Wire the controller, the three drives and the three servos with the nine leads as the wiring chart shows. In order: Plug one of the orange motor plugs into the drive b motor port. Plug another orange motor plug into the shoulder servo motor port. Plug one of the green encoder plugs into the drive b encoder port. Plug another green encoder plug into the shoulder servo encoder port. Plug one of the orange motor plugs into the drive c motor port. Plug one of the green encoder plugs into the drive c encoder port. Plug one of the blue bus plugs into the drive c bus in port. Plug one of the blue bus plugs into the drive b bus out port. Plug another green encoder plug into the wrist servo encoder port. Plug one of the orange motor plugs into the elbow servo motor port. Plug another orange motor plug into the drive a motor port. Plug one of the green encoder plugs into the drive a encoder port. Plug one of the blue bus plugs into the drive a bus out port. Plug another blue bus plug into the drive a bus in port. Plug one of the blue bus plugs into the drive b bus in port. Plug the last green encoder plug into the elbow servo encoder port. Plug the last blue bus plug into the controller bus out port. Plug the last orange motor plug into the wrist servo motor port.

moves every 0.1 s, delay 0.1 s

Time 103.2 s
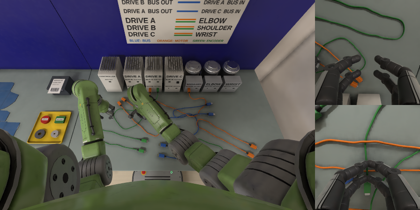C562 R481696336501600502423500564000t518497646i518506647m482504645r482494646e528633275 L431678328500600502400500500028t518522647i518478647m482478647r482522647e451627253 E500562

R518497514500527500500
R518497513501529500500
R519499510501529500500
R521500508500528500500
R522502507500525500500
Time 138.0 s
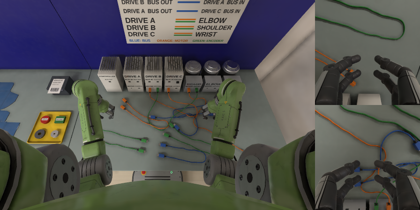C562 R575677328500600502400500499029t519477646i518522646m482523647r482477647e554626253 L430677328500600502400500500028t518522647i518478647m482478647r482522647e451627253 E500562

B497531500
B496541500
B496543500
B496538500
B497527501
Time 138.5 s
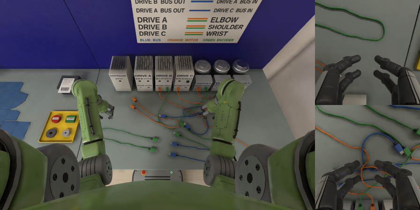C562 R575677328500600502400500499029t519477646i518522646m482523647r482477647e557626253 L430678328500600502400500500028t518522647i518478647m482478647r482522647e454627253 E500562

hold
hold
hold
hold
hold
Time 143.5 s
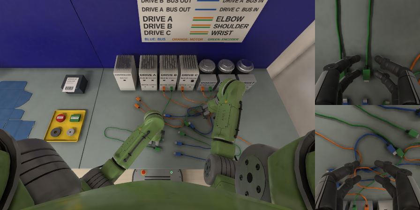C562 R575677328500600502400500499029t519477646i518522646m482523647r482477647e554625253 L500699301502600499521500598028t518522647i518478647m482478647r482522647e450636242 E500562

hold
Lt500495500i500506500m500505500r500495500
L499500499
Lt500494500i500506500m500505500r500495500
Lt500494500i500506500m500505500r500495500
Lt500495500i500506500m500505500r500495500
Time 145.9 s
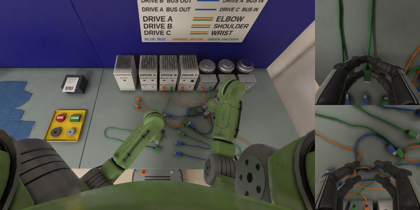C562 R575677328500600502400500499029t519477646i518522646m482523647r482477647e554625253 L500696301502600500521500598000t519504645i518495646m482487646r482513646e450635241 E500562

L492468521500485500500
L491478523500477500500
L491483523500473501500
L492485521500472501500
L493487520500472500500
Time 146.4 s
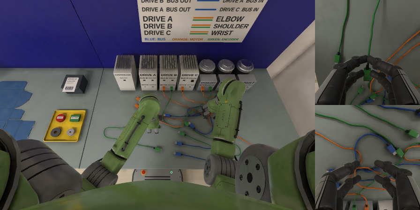C562 R575677328500600502400500499029t519477646i518522646m482523647r482477647e554625253 L495680313502600501488500599000t519504645i518495646m482487646r482513646e454630247 E500562

L492487519500473500500
L492487519500473500500
L492487521501473500500
L491486523501473501500
L491486522500475501500
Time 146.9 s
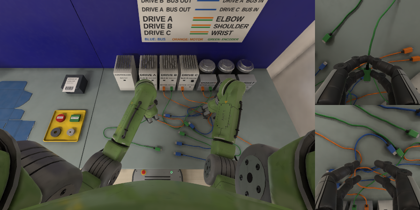C562 R575677328500600502400500499029t519477646i518522646m482523647r482477647e554625253 L492673324502600502440500580000t519504645i518495646m482487646r482513646e457625255 E500562

L493488518500482500500
L494491512501490500500
L497495505501496500500
hold
hold
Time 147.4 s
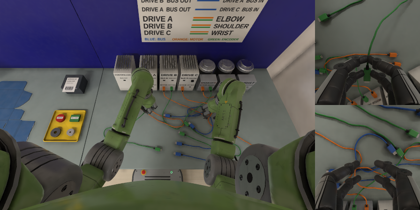C562 R575677328500600502400500499029t519477646i518522646m482523647r482477647e554625253 L488668333501600502420500560000t519504645i518495646m482487646r482513646e459621261 E500562

hold
hold
B502497500
B506486500
B511472500
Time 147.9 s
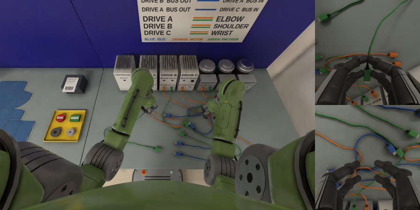C562 R575677328500600502400500499029t519477646i518522646m482523647r482477647e554625254 L488668333501600502420500560000t519504645i518495646m482487646r482513646e460621262 E500562

L504500501 B516460500
B519455500
B519454500
B516461500
B512472500
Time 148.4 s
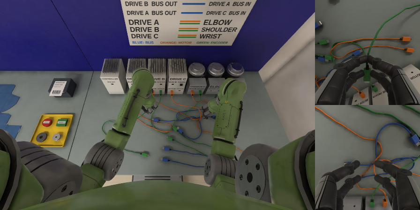C562 R575677328499600502400499500029t519477646i518522646m482523647r482477647e553625253 L488668333501600502420499560000t519504645i518495646m482487646r482513646e458621261 E500562

B505487500
hold
hold
hold
hold
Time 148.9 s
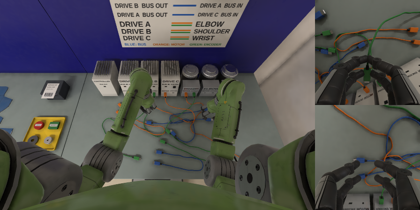C562 R574677327500600502400500499029t519477646i518522646m482523647r482477647e552625252 L487668332501600502420499560000t519504645i518495646m482487646r482513646e458622260 E500562

hold
hold
hold
hold
hold
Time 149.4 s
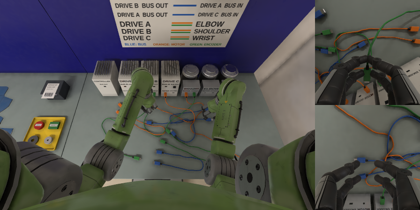C562 R575677328500600502400500499029t519477646i518522646m482523647r482477647e553625253 L488668333501600502420499560000t519504645i518495646m482487646r482513646e458621261 E500562

hold
hold
hold
L510505508500496500500
L519510516500492500500
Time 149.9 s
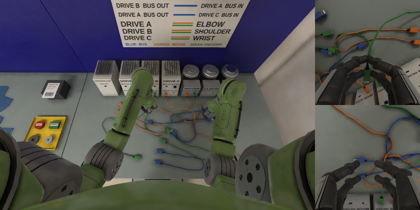C562 R575677328500600502400500499029t519477646i518522646m482523647r482477647e554625253 L488668333501600502420500560000t519504645i518495646m482487646r482513646e459621262 E500562

L526513521500487500500
L532515523500483500500
L536513518500480500500
L539510510501479499500
L542508502501479499500
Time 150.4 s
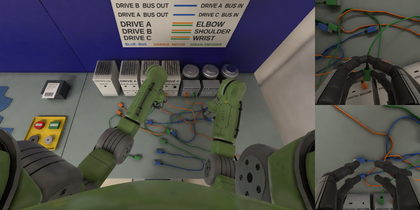C562 R575677328500600502400500499029t519477646i518522646m482523647r482477647e554625253 L503675343500600501407499537000t519504645i518495646m482487646r482513646e468620274 E500562

L544506497501480499500
L543509501501482499500
L538515509501484499500
L488495497500504500500
hold
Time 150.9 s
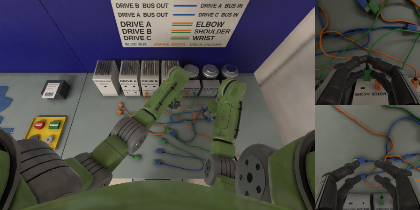C562 R575677328500600502400500499029t519477646i518522646m482523647r482477647e554625253 L523680346500600501400500505000t519504645i518495646m482487646r482513646e480616283 E500562

L486494494
hold
hold
hold
hold
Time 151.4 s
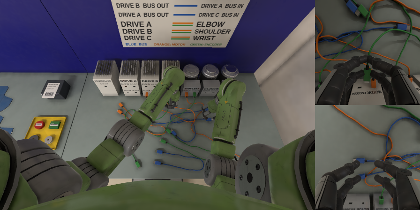C562 R575677328500600502400500499029t519477646i518522646m482523647r482477647e554625253 L519678344500600501401500512000t519504645i518495646m482487646r482513646e476617280 E500562

hold
L512506496500496500500
L525514498500491500500
L523520516500492500500
L515522534500495499500
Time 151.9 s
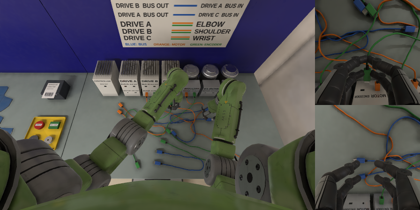C562 R575677328500600502400500499029t519477646i518522646m482523647r482477647e554625253 L523680344499600501400499507000t519504645i518495646m482487646r482513646e479616281 E500562

L507516533501497499500
L501508522
L498502509501500499500
L497499501
hold
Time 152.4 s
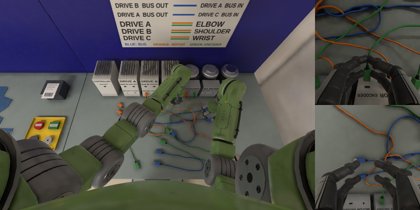C562 R575677327500600502400500499029t519477646i518522646m482523647r482477647e553625252 L528689356499600500400499500000t519504645i518495646m482487646r482513646e485612293 E500562

hold
hold
hold
L499500504
L499499508
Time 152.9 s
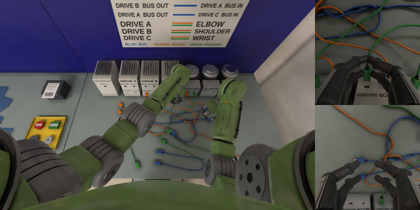C562 R575677328500600502400500499029t519477646i518522646m482523647r482477647e553625253 L528689357500600501400500500000t519504645i518495646m482487646r482513646e485612293 E500562

L499500508
L499501507
L499502505
L500501504
L500500503
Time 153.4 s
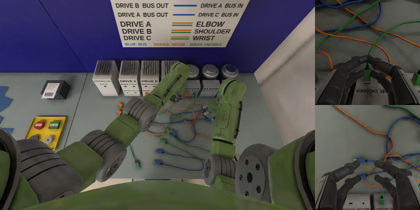C562 R575677328500600502400500499029t519477646i518522646m482523647r482477647e554625253 L528690361500600501400500500000t519504645i518495646m482487646r482513646e487610297 E500562

L499498503
L499497504
L499498505
L499498506
L499498507
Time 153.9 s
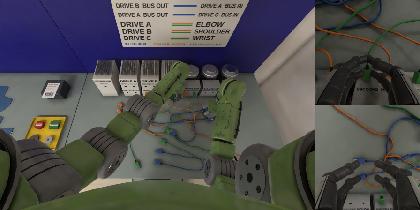C562 R575677328500600502400500499029t519477646i518522646m482523647r482477647e554625254 L528690363500600500400500500000t519504645i518495646m482487646r482513646e488609300 E500562

L500498507
L500497508
L499498507
L499498508
hold
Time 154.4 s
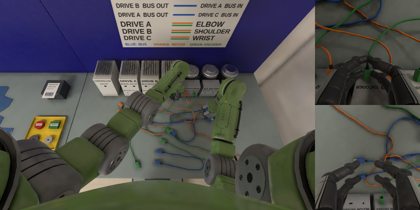C562 R575677328500600502400500499029t519477646i518522646m482523647r482477647e554625254 L528690365500600500400500500000t519504645i518495646m482487646r482513646e489607302 E500562

L500498507
L500499504
L500499500
L499499500
L499499500
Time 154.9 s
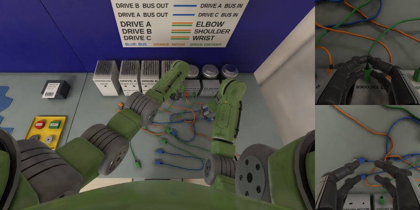C562 R575677328500600502400500499029t519477646i518522646m482523647r482477647e554625254 L528690364500600501400500500000t519504645i518495646m482487646r482513646e488607301 E500562

hold
hold
L499499499
hold
hold
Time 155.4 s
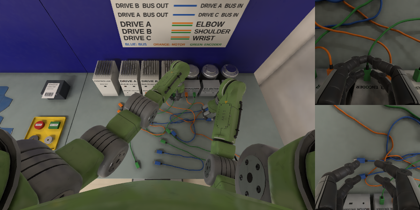C562 R575677328500600502400500499029t519477646i518522646m482523647r482477647e554625253 L528690364500600501400500500000t519504645i518495646m482487646r482513646e488608300 E500562

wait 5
Lt500474482i500539469m500543470r500457470
Lt500485489i500527481m500532481r500469481
Lt500504499i500502496m500509495r500492495
Lt500517502i500484501m500492500r500508500
Lt500518503i500483502m500490501r500510501
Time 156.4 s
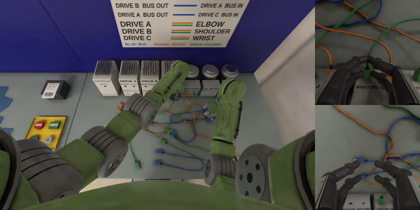C562 R575677328500600502400500499029t519477646i518522646m482523647r482477647e554625253 L528689364500600501400500500000t519506644i518495645m482487646r482514646e488608300 E500562

Lt500514503m500490501r500510501
Lt500505501i500492501m500494501r500506501
Lm500499500r500501500
R499499500500502500500 L499497498
R501500505500509500500 L499489495
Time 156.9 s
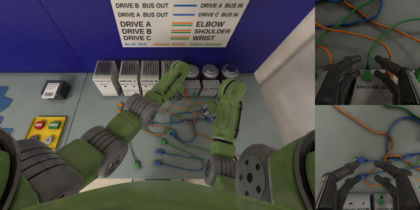C562 R575677328500600502400500499029t519477646i518522646m482523647r482477647e553625253 L528690364500600501400500500028t519522647i518479647m482477647r482524647e488608300 E500562

R503501511500516500500 L499482488
R504501513500523500500 L497477474
R504500513500527499500 L490477462
R504500512501529499500 L473483463
R503500511501529499500 L457491472
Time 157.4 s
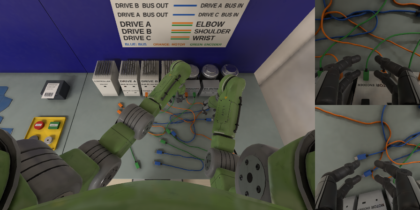C562 R577678333500600501405500532029t519477646i518522646m482523647r482477647e555626259 L526680353500600502400500500028t519522647i518478647m482477647r482523647e482612288 E500562

R502500511500529500500 L448496482
R503501512500528500500 L445499488
R504502513500528499500 L445500490499500501500
R504501513501529499500 L445500489
R504501513501529500500 L445499489
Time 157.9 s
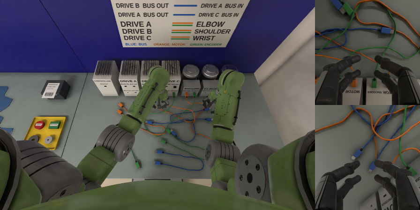C562 R580679341502600500436501577029t519477646i518522646m482523647r482477647e558628267 L501678344501600502400501500028t519522647i518478647m482477647r482523647e467618273 E500562

R505501512501527500500 L445499488500500501500
R504501511500521500500 L445499489
R503501509500515499500e502499508 L444500489e485508483
R501500505501508499500e501497505 L444500490
Re500498502 L445500489
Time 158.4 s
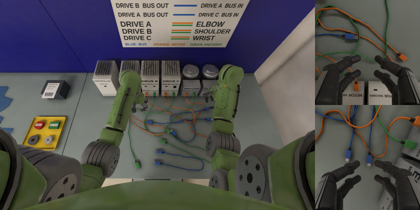C562 R582679347502600500475501597029t519477646i518522646m482523647r482477647e560628274 L471677339500600502400500500028t519522647i518478647m482477647r482523647e456621262 E500562

L446498489
L450499490
L464499493
L478500495500500501500
R500500500 L490500497
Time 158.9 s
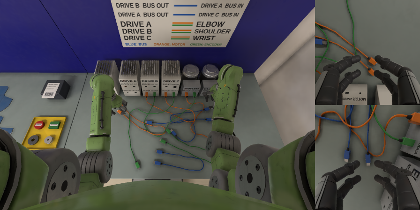C562 R582679348503600500477500597029t519477646i518522646m482523647r482477647e560628274 L447677334501600502400500500028t519522647i518478647m482478647r482523647e452622256 E500562

hold
hold
hold
hold
hold
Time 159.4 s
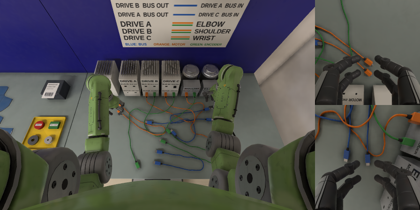C562 R582680348503600500477500597029t519477646i518522646m482523647r482477647e560628274 L443677333500600502400500500028t519522647i518478647m482478647r482523647e452622256 E500562

R499499499
hold
hold
R499501498
R493508497
R487517496
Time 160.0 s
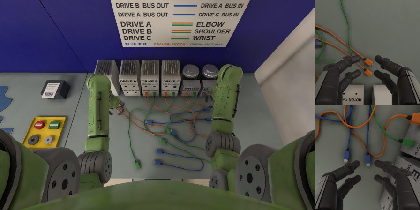C562 R581680348503600500477500597029t519477646i518522646m482523647r482477647e560628274 L443677333500600502400500500028t519522647i518478647m482478647r482523647e452622256 E500562

R485525496
R486529496
R491526497
R497521498
R500515499
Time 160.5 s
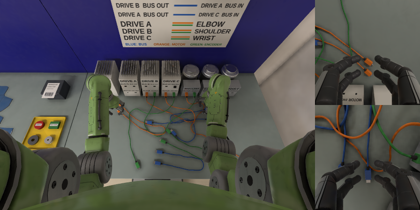C562 R575694346503600500477501597029t519477646i518522646m482522647r482477647e557633271 L443677333500600502400500500028t519522647i518478647m482478647r482523647e452622256 E500562

R500509499
hold
R500500499
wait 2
Rt500502500i500498500m500497500r500503500
Rt500504500i500495500m500495500r500505500
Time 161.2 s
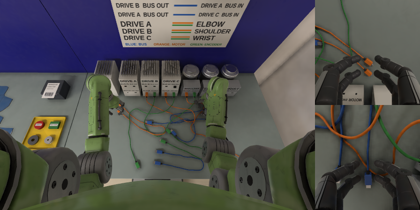C562 R575698346503600500477500597029t519477646i518522646m482522647r482477647e557634271 L443677333500600502400500500028t519522647i518478647m482478647r482523647e452622256 E500562

Rt500504500
Rt500504500i500495500m500495500r500505500
Rt500504500i500495500m500495500r500505500
Rt500504500i500495500m500495500r500505500
Rt500504500i500495500m500495500r500505500
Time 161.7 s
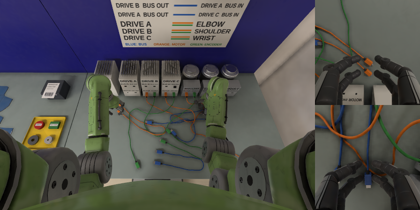C562 R575698346503600500477500597017t519483646i518516646m482517647r482483647e557634271 L443677333500600502400500500028t519522647i518478647m482478647r482523647e452622256 E500562

Rt500504500i500495500m500499500r500501500
Rt500504500i500495500m500500499r500500499
Rt500504500i500495500m500500499r500500499
Rt500504500i500495500
Rt500504500i500495500
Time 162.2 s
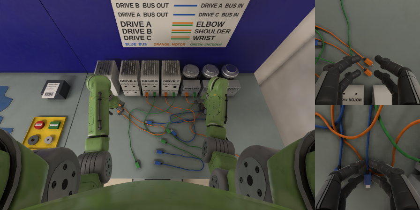C562 R575698346503600500477500597004t519489646i518509647m482516647r482484647e557634271 L443677333500600502400500500028t519522647i518478647m482478647r482523647e452622256 E500562

Rt500504500
Rt500504500
Rt500502499i500495498m500495499r500505499
Rt500512494i500480490m500481492r500519492
Rt500523485i500465476m500465480r500535480
Rt500531479i500457465m500457470r500544470
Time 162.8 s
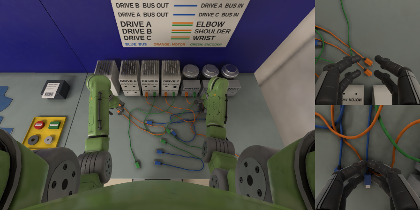C562 R575698346503600500477500597000t519493646i518505647m482514646r482486646e557634271 L443677333500600502400500500028t519522647i518478647m482478647r482523647e452622256 E500562

hold
Rt499526484i500462471m500463476r500538476
Rt499526484
Rt499527482i500461469m500464475r500536475
Ri500460468m500463475r500537474
R499501498t500528481i500459467m500462474r500538473
R499493498t500529480i500459466m500462472r500539472
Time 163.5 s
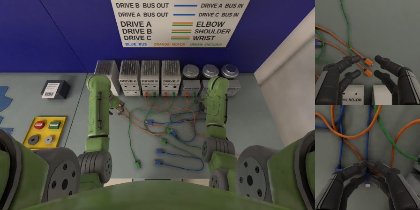C562 R576697347503600501477500597000t518495645i518504646m482510645r482490645e557634271 L443677334500600502400500500028t519522647i518478647m482478647r482523647e452622256 E500562

R498481497499499501500m500461472
R494466492500494500500
R489458485500488500500i500458466
R485457482500483500500
R481460482499479500500
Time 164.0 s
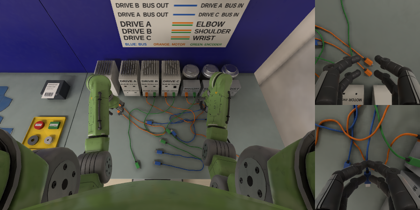C562 R573684343503600501468500595000t518495645i518504646m482510645r482490645e556631267 L443677333500600502400500500028t519522647i518478647m482478647r482523647e451622255 E500562

R475466485499477500500
R471472490499476500500
R466480495499476500500
R463485498499475500500
R461489500500475500500
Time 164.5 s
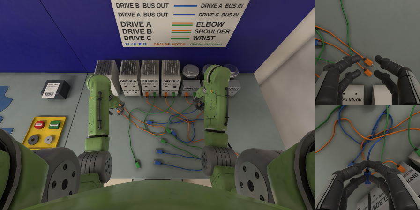C562 R559667337503600503432500573000t518495645i518504646m482510645r482490645e553625261 L443677334500600502400500500028t519522647i518478647m482478647r482523647e452622256 E500562

R461492501500475500500
R460494502500475500500
R459495503500475501500e492493507
R458496503500476501500e491494508
R457497505501478501500e490496511
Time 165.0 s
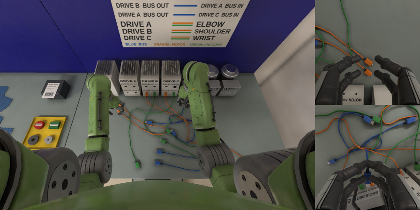C562 R539664338503600504408501538000t518495645i518504646m482510645r482490645e549622263 L443677333500600502400500500028t519522647i518478647m482478647r482523647e452622256 E500562

R456501510501480501500e487498517
R459504518501482501500e485497522
R473510528501489501500
R488513534501496501500
R498511528
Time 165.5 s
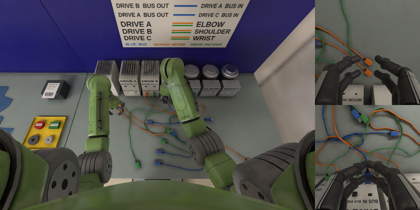C562 R516665347501600504400501500000t518495645i518504646m482510645r482490645e541620274 L443677334500600502400500500028t519522647i518478647m482478647r482523647e452622256 E500562

R501506517
R502502507
hold
hold
hold
